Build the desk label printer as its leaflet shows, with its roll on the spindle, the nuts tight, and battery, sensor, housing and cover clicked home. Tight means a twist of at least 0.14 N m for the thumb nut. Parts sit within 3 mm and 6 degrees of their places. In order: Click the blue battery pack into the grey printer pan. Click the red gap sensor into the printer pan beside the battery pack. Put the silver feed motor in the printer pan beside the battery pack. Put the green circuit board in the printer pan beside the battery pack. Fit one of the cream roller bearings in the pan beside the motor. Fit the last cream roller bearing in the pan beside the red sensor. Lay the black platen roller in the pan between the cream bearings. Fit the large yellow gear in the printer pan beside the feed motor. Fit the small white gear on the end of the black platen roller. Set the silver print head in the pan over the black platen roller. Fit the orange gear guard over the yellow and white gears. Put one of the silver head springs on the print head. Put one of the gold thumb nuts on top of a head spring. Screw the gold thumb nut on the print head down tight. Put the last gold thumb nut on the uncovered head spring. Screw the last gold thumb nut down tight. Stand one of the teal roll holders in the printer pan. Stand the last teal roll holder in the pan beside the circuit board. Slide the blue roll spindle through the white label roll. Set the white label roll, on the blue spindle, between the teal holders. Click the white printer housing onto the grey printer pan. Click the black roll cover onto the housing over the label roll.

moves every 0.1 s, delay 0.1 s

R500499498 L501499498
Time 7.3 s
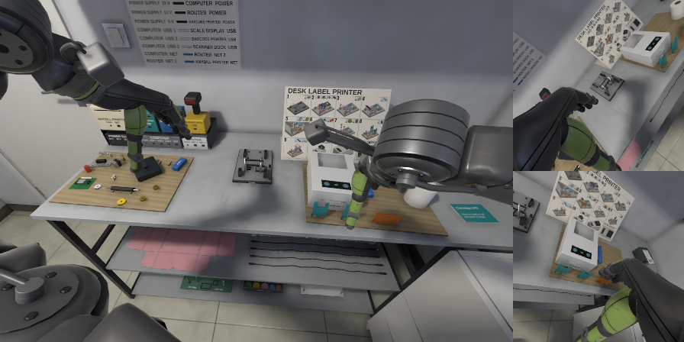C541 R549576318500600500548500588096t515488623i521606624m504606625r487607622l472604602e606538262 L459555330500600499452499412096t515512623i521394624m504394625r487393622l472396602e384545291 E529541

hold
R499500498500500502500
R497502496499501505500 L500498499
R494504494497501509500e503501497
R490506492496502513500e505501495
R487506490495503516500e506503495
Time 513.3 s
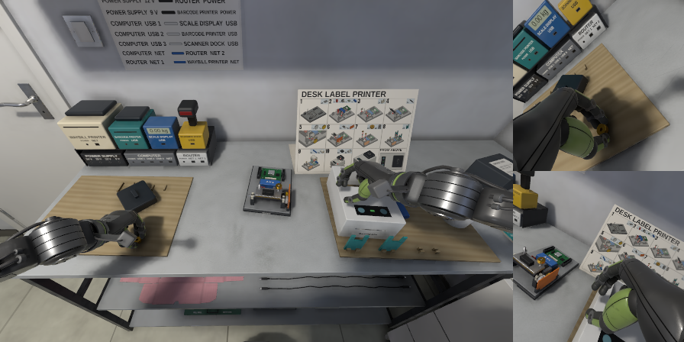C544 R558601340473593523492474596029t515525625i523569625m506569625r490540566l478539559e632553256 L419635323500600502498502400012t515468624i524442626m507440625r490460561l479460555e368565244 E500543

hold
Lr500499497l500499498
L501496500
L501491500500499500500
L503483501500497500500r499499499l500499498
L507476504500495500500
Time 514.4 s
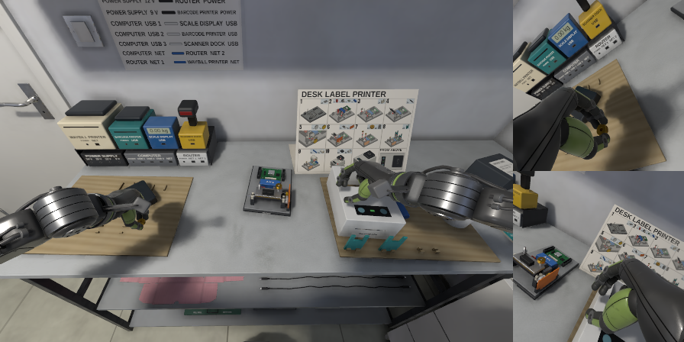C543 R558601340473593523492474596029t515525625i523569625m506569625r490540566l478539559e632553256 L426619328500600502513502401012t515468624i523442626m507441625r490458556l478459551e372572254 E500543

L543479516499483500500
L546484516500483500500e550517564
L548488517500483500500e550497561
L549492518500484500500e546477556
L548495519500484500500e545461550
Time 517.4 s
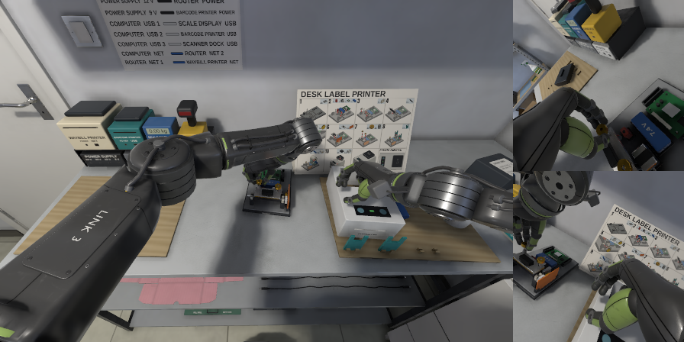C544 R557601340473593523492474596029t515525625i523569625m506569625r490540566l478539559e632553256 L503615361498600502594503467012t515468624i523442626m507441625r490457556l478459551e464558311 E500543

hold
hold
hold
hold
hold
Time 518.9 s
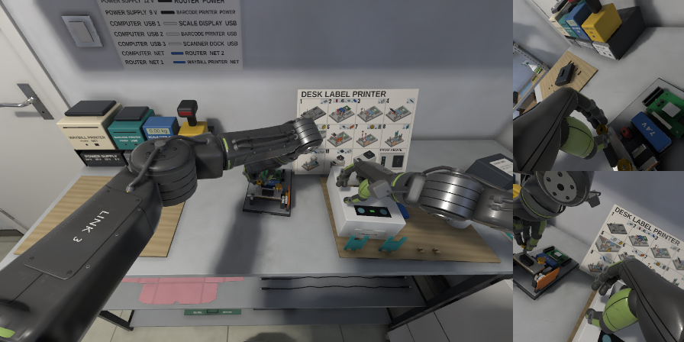C544 R558601339473593523492474596029t515525625i523569625m506569625r490540566l478539559e632553256 L503615361498600501594503467012t515468624i523442626m507441625r490457556l478459551e465558311 E500543

L498499500
L497499499
L498499498
L500498498t502491498i500505498m499506498
hold
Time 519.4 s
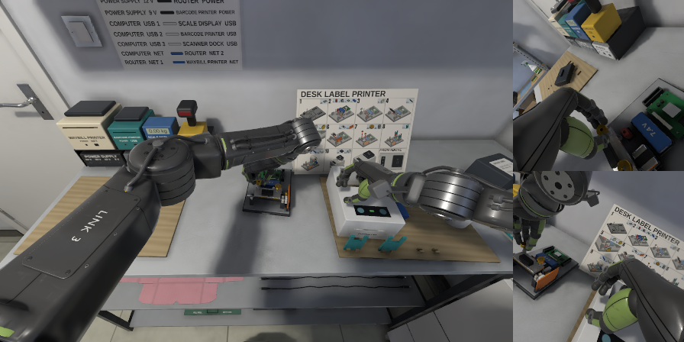C544 R558601340473593523492474596029t515525625i523569625m506569625r490540566l478539559e632553256 L503615361498600501594503467012t515468624i523442626m507441625r490457556l478459551e464558311 E500543

hold
hold
L499499499
L499501499
L499502499
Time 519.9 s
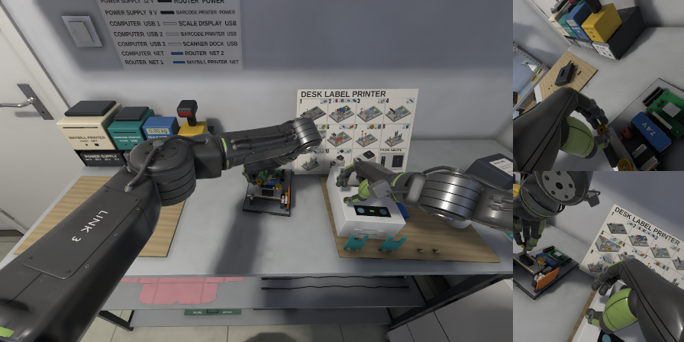C544 R558601340473593523492474596029t515525625i523569625m506569625r490540566l478539559e632553256 L503615361498600501594503467012t516468624i524442625m506441625r490457556l478459551e464558311 E500543

L499504499
L499505499
L500504499
L499499499i499503499m500505498
Li499504499m500506497
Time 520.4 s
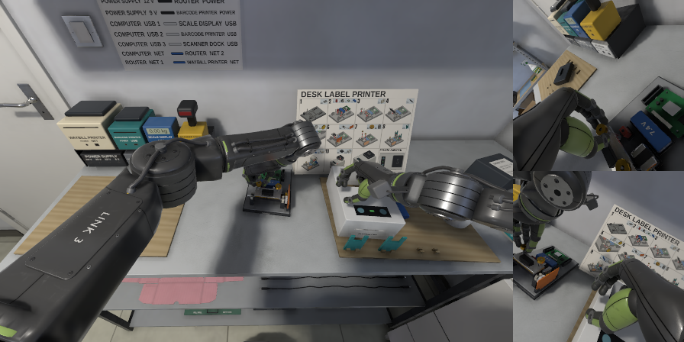C544 R558601340473593523492474596029t515525625i523569625m506569625r490540566l478539559e632553256 L503617361498600502594503467011t516468624i524443625m506441625r490457556l478459551e464559311 E500543

hold
Lt500491497
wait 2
L501500499500499500500t500490497
L501500499499501501500t501489497i499505498
L501500499499519500500m500507497
L501500498500538500500
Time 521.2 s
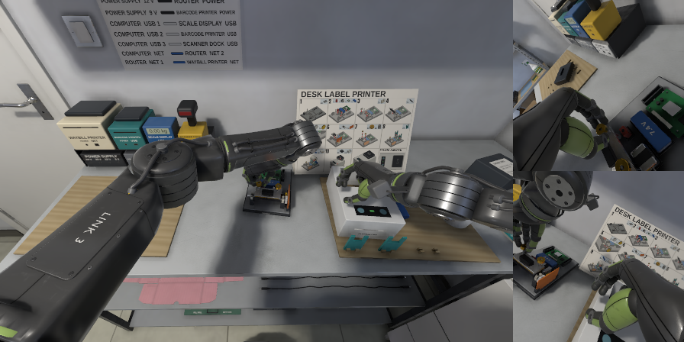C544 R558601340473593523492474596029t515525625i523569625m506569625r490540566l478539559e632553256 L503617361497600501594503467011t515468624i524443625m506440625r490457556l478459551e465559311 E500543

L500500498500549499500
L499500499500554499500e447499503
L499499499500555499500
L500499499500555499500e447495495
L499500499501556500500
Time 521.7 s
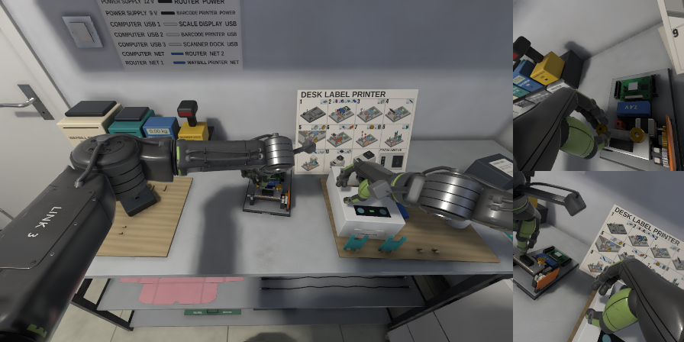C544 R558601340473593523492474596029t515525625i523569625m506569625r490540566l478539559e632554256 L503617361499600501534502406011t516468624i524443625m506441625r490457556l478459551e440557313 E500543

L499499499501555499500
L499500499500549499500e467498491
L499500499500541499500
L499499499500536499500
L499499500500535499500t499489497i499504499
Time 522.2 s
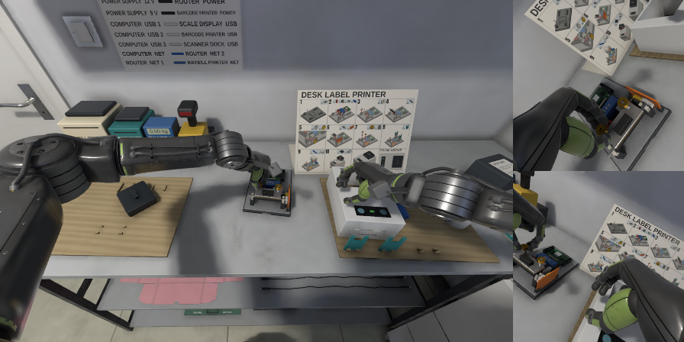C544 R558602340473593523492474596029t515525625i523569625m506569625r490540566l478539559e632554256 L504618360501600501443501418011t516468624i524443625m506441625r490457556l478459551e420555309 E500543

L498500500500533500500
L498500500500532500500
L499499501500534500500e511524502
L499499501500538500500e521533503
L498500501500541499500t497488497m500504499e532531505
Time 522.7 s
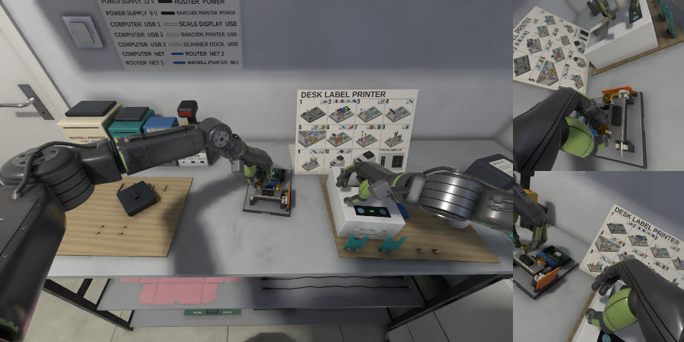C544 R558601340473593523492474596029t515525625i523569625m506569625r490540566l478539559e632554256 L503617360501600500405501468011t517469624i525443625m506442624r490457556l478459551e420562309 E500543

L499500500500532499500t498494498i499502499m500502499
L499500500500516500500t499500500i500501500m500499500
L499500500500494500500t500503500i500498500m500497500
L498500500500472501500t499504500i500496500m500495500
L497500499500461501500t499504500i500496500
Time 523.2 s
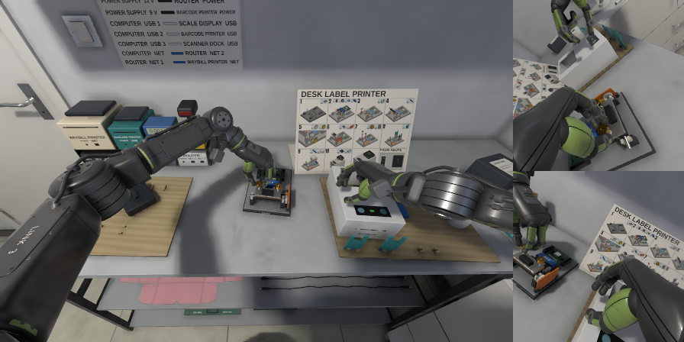C544 R558601340473593523492474596029t515525625i523569625m506569625r490540566l478539559e632553256 L503617361503600500400503506015t518471625i525442626m506441625r490457556l478459551e428569310 E500543

L498499498500460500500t499502500m500497500
L500499497500462500500t500499500i500499500e486499495
L500499497500462500500i500497500m500499500r500501501l500501501
L500499498500461500500t499499500i499497500m500498500r500502503l500500503
L500498499500461500500r500503504l500501503
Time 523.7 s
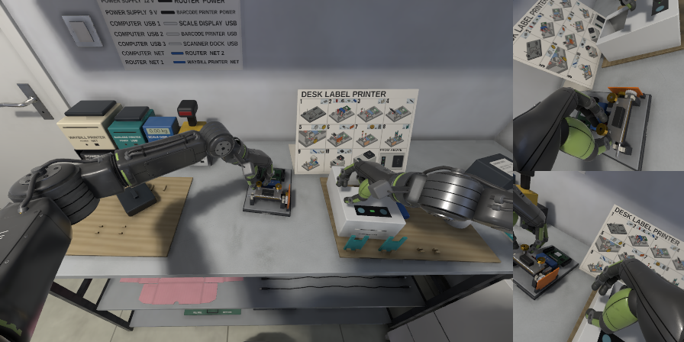C544 R558601340473593523492474596029t515525625i523569625m506569625r490540566l478539559e632553256 L503618360501600501417501444021t517473625i525438626m506437625r490457556l478459551e418568307 E500543

L500499499500459500500t498500500r500501506l501501506
L500499499500452500500r500501504l500501503
L500499499500447500500l500500503
L500499500500445501500r500500502l500500502e549502510
L500499500500444501500r500500502
